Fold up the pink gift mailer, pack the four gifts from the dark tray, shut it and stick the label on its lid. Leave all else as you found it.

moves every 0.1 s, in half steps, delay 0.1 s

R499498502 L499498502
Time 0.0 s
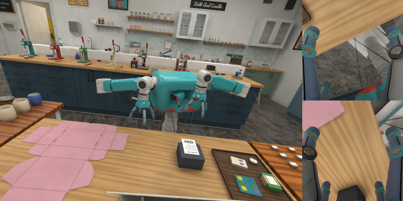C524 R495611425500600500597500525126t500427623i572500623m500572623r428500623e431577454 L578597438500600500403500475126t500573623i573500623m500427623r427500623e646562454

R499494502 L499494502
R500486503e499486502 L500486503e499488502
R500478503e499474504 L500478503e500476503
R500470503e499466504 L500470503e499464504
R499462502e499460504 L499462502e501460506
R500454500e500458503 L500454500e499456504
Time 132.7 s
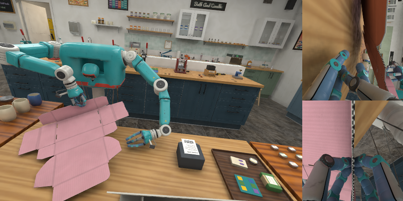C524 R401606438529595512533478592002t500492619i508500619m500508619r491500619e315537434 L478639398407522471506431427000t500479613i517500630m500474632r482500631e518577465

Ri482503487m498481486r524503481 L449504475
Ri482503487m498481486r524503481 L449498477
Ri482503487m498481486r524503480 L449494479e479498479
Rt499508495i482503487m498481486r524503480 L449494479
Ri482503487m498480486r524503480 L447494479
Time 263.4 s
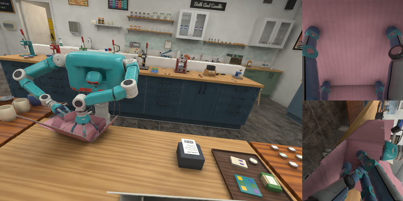C524 R362641458588534466497433426000t500516616i518500630m500524632r487500630e258592507 L405646426500600500589500545126t500573623i573500624m500427623r427500623e472574445

R513498478
R518498482
R520496482
R520496482 Li497500501r504500501
R520496482
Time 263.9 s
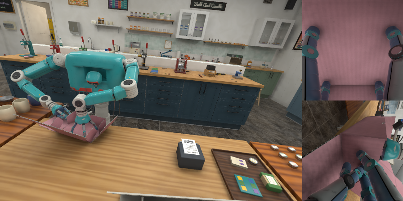C524 R367641452588534465496433426000t500516616i518500630m500524632r487500630e261593500 L405646426500600500589500545126t500573623i573500624m500427623r427500624e472574445

R524498483i499500500
R526496483 Li496500501
R526496485 Lt500496502
R526498489i502500501 Li496500501
R526500495i503500501 Li497500501
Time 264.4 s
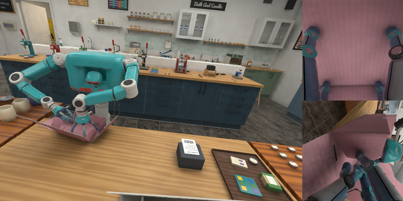C524 R373641448588534465496433426000t500516616i515500630m500524632r487500630e266594492 L405646426500600500589500545126t500573623i573500623m500427623r427500623e472574445

R526498497
R524498499i501500500
R518498504e511496478 Li497500501
R514498508i503500501e508496484 Lt500497501r503500501
R512496510e506502492
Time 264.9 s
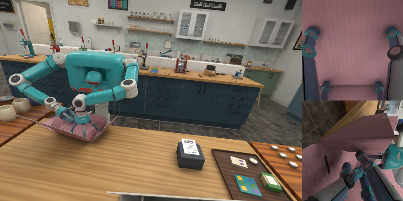C524 R379641448588534465496433426000t500516616i516500630m500524632r487500630e269595487 L405646426500600500589500545126t500573624i573500623m500427623r427500623e472574445

R510498510i504500501e506504496
R506498504i500500499e504502498 Lm500503500
Ri499500499e502500500
Ri497500499 Lt500497501
Ri505500500 Lm500502501
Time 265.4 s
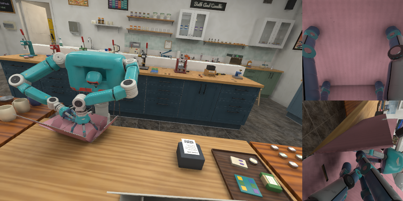C524 R381641449588534465496433426000t500516616i514500630m500524632r487500630e270595487 L405647426500600500589500545126t500573623i573500623m500428622r427500623e472574445

Ri508500501
Ri510500501
Ri510500501
Ri509500500
Ri509500500
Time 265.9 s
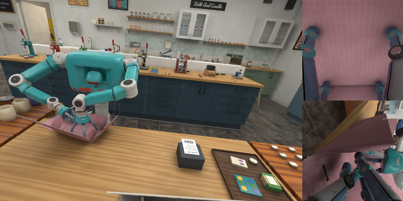C524 R381641449588534465496433426000t500517616i515500630m500524632r486500630e270595487 L405647426500600500589500545126t500573623i573500623m500427623r427500623e472574445

Ri508500499 Lt500498501m500502502
Ri505500499
Ri505500500 Lm500503502
Ri503500500 Li497500502
Ri502500501
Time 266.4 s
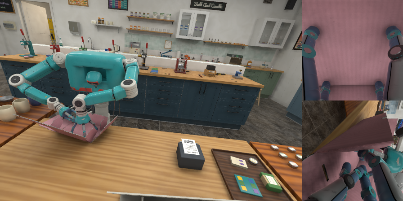C524 R381641449588534465496433426000t500517616i522500629m500524632r486500630e270595487 L405646426500600500589500545126t500573623i573500623m500427624r427500623e472574445

hold
Lr503500502
Ri500500501
Lm500502500
Ri499500501 Li497500501
Lm500502500
Ri499500500
Ri499500500 Lr504500501
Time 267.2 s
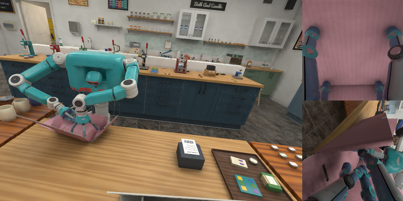C524 R381641449588534465496433426000t500517616i521500631m500524632r486500630e270595487 L405646426500600500589500545126t500573623i573500623m500428623r427500624e472574445

Ri499500500 Li497500501
Ri498500500
hold
Ri498500500 Lt500498500i497500501
Ri497500500
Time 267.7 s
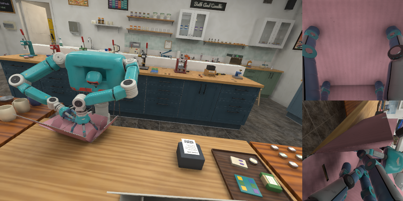C524 R381641449588534465496433426000t500517616i519500631m500524632r486500630e270595487 L405646426500600500589500545126t500573623i573500623m500427623r427500623e472574445

Ri498500500
Lt500498501m500502501
Ri498500500
hold
Ri501500500
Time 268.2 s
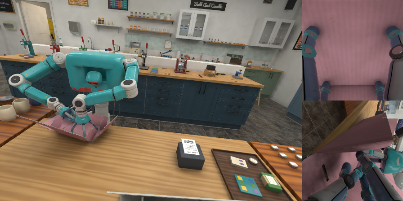C524 R381641449588534465496433426000t500517616i516500631m500524632r486500630e270595487 L405647426500600500589500545126t500573623i573500623m500427623r427500623e472574445

Ri501500500 Lt500497501
Li496500501
Ri504500500
Ri505500501
Ri506500501
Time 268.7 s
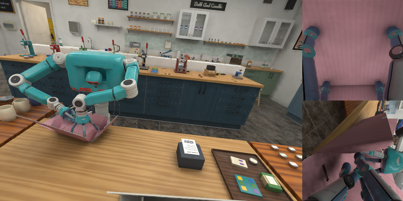C524 R381641449588534465496433426000t500517616i513500630m500524632r485500630e270595487 L405647426500600500589500545126t500573623i573500623m500427623r427500623e472574445

Ri507500501 Lm500502502
Ri507500501
Ri508500500r500500499 Lt500497502
hold
Ri508500500 Li497500502
Ri505500500r494500501 Lm500502500
Ri504500500
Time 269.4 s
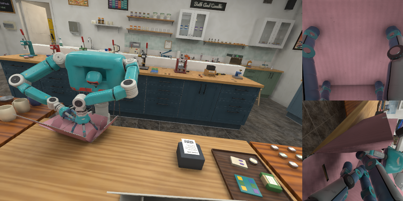C524 R381641449588534465496433426000t500517616i519500630m500524632r490500629e270595487 L405646426500600500589500545126t500573623i573500623m500427624r427500623e472574445

Ri503500500
hold
Ri502500501 Lt500497501r503500501
hold
Ri501500501
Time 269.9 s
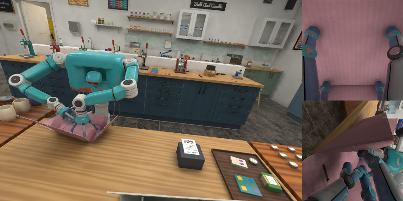C524 R381641449588534465496433426000t500517616i521500630m500524632r488500630e270595487 L405646426500600500589500545126t500573623i573500623m500427623r427500623e472574445

Ri500500501
hold
Lt500497500
hold
Ri499500500
Lt500498501m500503500
Ri499500500
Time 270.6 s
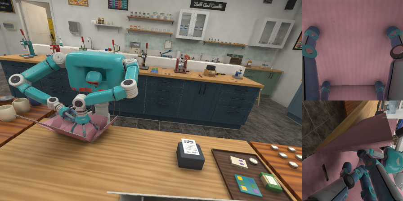C524 R381641449588534465496433426000t500517616i519500631m500524632r488500630e270595487 L405647426500600500589500545126t500573623i573500623m500428623r427500623e472574445

Ri498500500
Lm500502501
Ri498500500
hold
R494496502 L500506504
R476492503 L502498504t500497502i497500501
R458488501i501500500 L500488506m500502502
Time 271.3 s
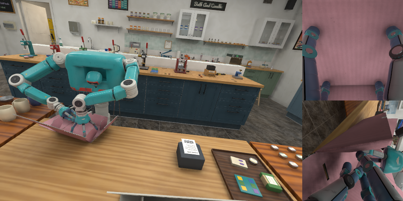C524 R378641449587534465496433426000t500517616i517500631m500524632r488500630e268594488 L405646426500600500589500545126t500572623i572500624m500428623r427500623e472574445

R450486501 L500480506
R448484503 L500466502t500499500i500500499m500499500r500500501
R446480503 L500444502t500502499i502500499r498500499
R442476503 L502428504r498500499
R440474503 L502424506
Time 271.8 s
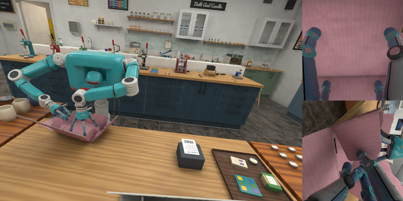C524 R364637450587534466497433426000t500517616i518500631m500524632r488500630e259588500 L405635427500600500589500545126t500572624i572500623m500428624r428500624e474567444

R450472501500500498500 L502422506i501500500
R470466491502498492500 L500422506
R486460482504498486500 L502420504
R492458480504498484500 L502422506
R492458484504498484500 L506432504500494500500t500498500i497500501m500503501r503500501
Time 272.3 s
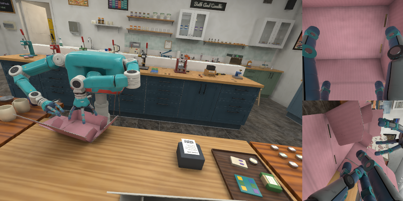C524 R356628447591527467492436424000t500517616i518500631m500524632r487500630e256585507 L406615428500600500589500545126t500572624i573500623m500427623r428500623e476556443

R492458486504498484500 L518454502500480500500t500494502i491500503m500509503r509500503
R492458484506498482500 L530474497500468500500t500499500i498500501m500502501r502500501
R492458482504498482500 L534480495500464500500t500495502i491500503m500509503r509500503
R492458482504498484500 L534480495502464500500t500501499i502500499m500497499r498500499
R490456484504498484500 L536480495502464500500t500494501i490500502m500510502r510500502
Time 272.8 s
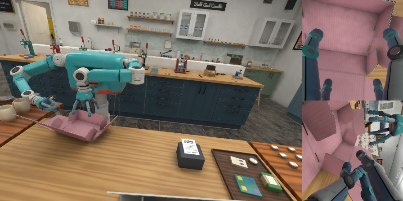C524 R353617442594514470484441421000t500517616i518500631m500524632r487500630e256586508 L413607427500600500574500567120t500567625i565500626m500434626r435500626e483551444

R492454484504498484500 L536482497500464500500t500501498i503500497m500497497r497500497
R492458482504498484500 L536482497500464500500t500496501i494500501m500506501r506500501
R494464484504498486500 L534482497500464500500t500502498i506500497m500493497r494500497
R496480494 L534480497500464500500t500497500i499500500m500501500r501500500
R500492500 L534480495500464498500t500492500i491500501m500509501r509500501
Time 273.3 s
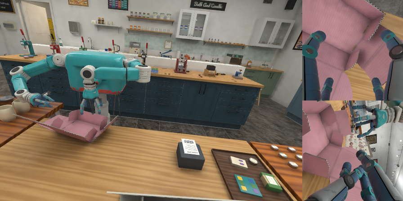C524 R351608438596503472479446419000t500517616i518500631m500524632r487500630e256587507 L422603426500600500547500588118t500565624i565500624m500435625r435500624e492549447

L536480495500464498500t500500499i503500499m500498499r498500499
L538484495500464500500t500497500i497500500m500502500r503500500
L546492493500466500500t500504499i505500498m500495498r495500498
L552500489500466500500t500501500i503500499m500496499r497500499
L554504487500466500500i502500498m500499498r498500498
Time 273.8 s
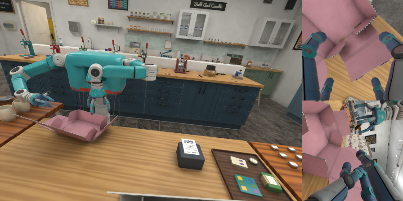C524 R352608438596503472479446419000t500517616i518500631m500524632r487500630e256587507 L434600424500600500515500599114t500563624i563500624m500436624r437500624e501547451

L552504487500466500500t500499499i501500499m500499499r498500499
L550504487500466500500t500494500i495500501m500505501r506500501
L550502487500466500500t500498500i499500500m500501500r502500500
L552500489500466500500t500497501i495500501m500504501r505500501
L552498489500466500500t500492501i487500501m500513501r513500501
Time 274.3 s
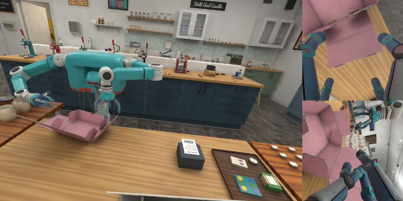C524 R352608438596503472479446419000t500517616i518500631m500524632r487500630e256587507 L448602420500600500483500599109t500560624i561500624m500438624r440500624e511547457

L554500489500466500500t500500499i499500499m500502499r500500499
L554502487500464500500t500497500i493500500m500507500r508500500
L552502487500464498500t500504499i504500499m500496499r495500499
L544508489500472498500i503500499m500497499
L526528493500486500500
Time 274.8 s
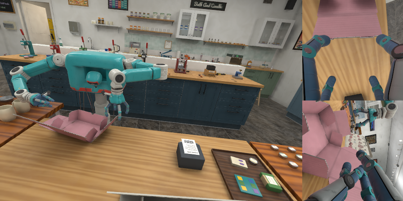C524 R352608438596504472479446419000t500517616i518500631m500524632r487500630e256587507 L462604417500600501454500589102t500558623i557500624m500443624r443500624e518548462

L512544498
L504550502
L504550502
L504550502
L504540500
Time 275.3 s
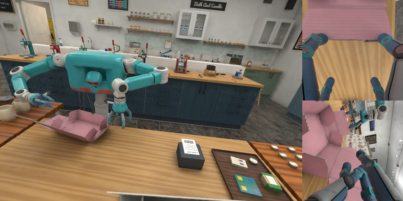C524 R352608438596504472479446419000t500517616i518500631m500524632r487500630e256587507 L464618416500600501452499588105t500559623i559500623m500441623r441500623e518554462

L502520500
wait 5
R500496502
hold
R500496502
hold
hold
hold
Re496482490
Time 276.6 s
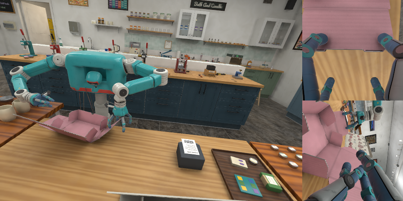C524 R352608438596504472479446419000t500517616i518500631m500524632r487500630e256587507 L464621416500600501452499588105t500559623i559500623m500441623r441500623e518556462

Re491466478
Re491460474
Re493460476
Re497460476
Re499462476
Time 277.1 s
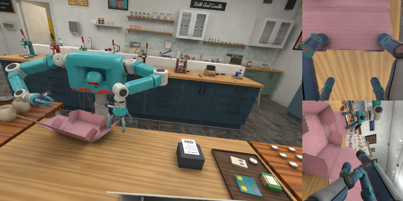C524 R352608438596504472478446419000t500517616i518500631m500524632r487500630e254577501 L464621416500600500452499588105t500559623i559500623m500441623r441500623e518556462

Re499462474
Re501462474
Re503464474
Re505462472
Re503472478
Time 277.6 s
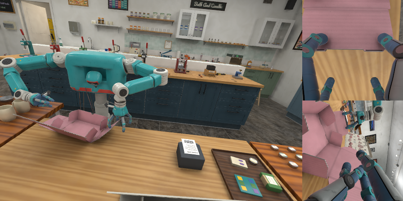C524 R352608438596503472478446419000t500517616i518500631m500524632r486500630e255567494 L464621416500600500452499588105t500559623i559500623m500441623r441500623e518556462

hold
hold
L500494502
hold
Rt500505496m500497499
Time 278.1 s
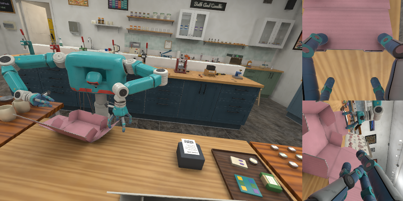C524 R352608438596504472479446419000t500517616i518500631m500524632r486500630e255565493 L464621416500600501452499588105t500559623i559500623m500441623r441500623e518556463

Rt500497502i506500501m500502500r490500502
Rt500472513i523500501m500518500r473500502
Rt500445516i541500498m500533497r457500499
Rt500423505i547500492m500544492r453500493
Rt500437495i537500491m500536492
Ri521500493m500525491r475500491
